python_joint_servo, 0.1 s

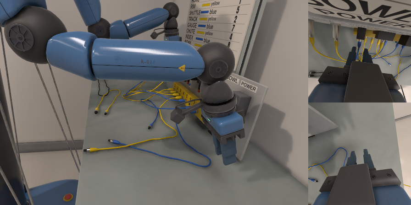R joints 3 18 77 5 -73 -12, 633 -224 104, 37 6 -93, 16 -99 0, 25. L joints 16 17 99 1 -106 -4, 548 348 207, 18 4 -98, 21 -98 0, 24. Torso joints 789. Base. Camera 430 -582 362, 6 92 -38, 99 -1 12
right.servo_j([0.046, 0.320, 1.335, 0.081, -1.274, -0.213])
right.gripper.move(0.025)
left.servo_j([0.284, 0.303, 1.731, 0.016, -1.846, -0.067])
left.gripper.move(0.024)
torso.move(0.789)
base.move(0.000, 0.000, 0.000)

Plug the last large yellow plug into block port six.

right.servo_j([0.046, 0.320, 1.337, 0.081, -1.274, -0.213])
left.servo_j([0.279, 0.218, 1.872, 0.042, -1.885, -0.174])
left.gripper.move(0.028)
